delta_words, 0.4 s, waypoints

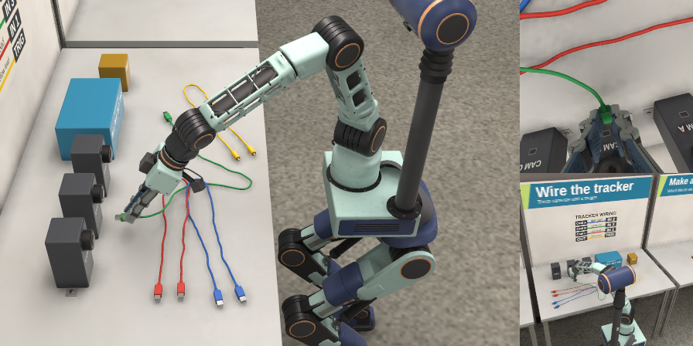R -270 1057 1099, -55 83 -2, 4 0 -100, 15. Base. Camera 1988, 1 65 76, 100 -2 0

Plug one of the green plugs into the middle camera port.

R left 6 down 5 tipaway 0 close 15 B500500500
